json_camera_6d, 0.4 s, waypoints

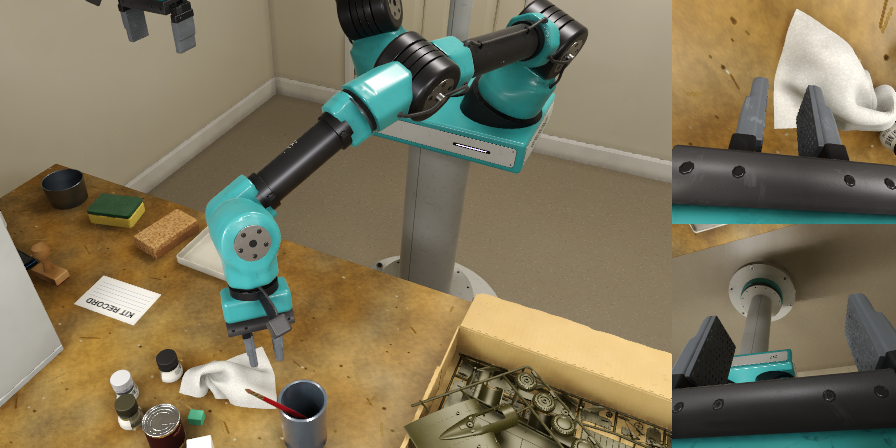R -289 -309 952, 1 78 63, -87 -30 39, 94. L -105 187 854, 10 92 37, -96 18 -20, 27. Camera 729, -1 -78 -63
{"right": {"position": [-0.289, -0.309, 0.952], "rotation": [-0.492, 0.549, -0.675, -0.870, -0.300, 0.390], "gripper": 0.094}, "left": {"position": [-0.105, 0.187, 0.854], "rotation": [0.251, 0.337, -0.907, -0.963, 0.184, -0.198], "gripper": 0.027}}

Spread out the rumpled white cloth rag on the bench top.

{"right": {"position": [-0.289, -0.309, 0.952], "rotation": [-0.492, 0.550, -0.675, -0.870, -0.300, 0.391], "gripper": 0.094}, "left": {"position": [-0.104, 0.216, 0.872], "rotation": [0.252, 0.345, -0.904, -0.963, 0.182, -0.199], "gripper": 0.027}}
